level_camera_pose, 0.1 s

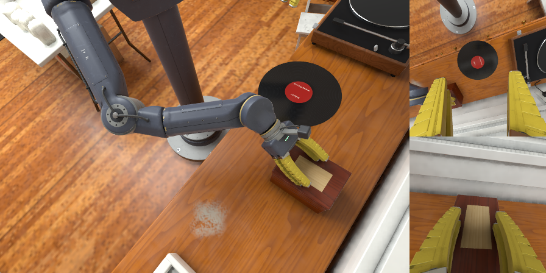R 197 669 195, 65 51 -55, -65 0 -76, 69. L 204 427 600, 0 100 0, 80 0 60, 110. Camera 790, -14 89 43, 99 15 0
R549667299565551445435500424069 L551607400500600500580500560110

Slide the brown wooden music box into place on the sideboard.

R540670302565553445435500424068
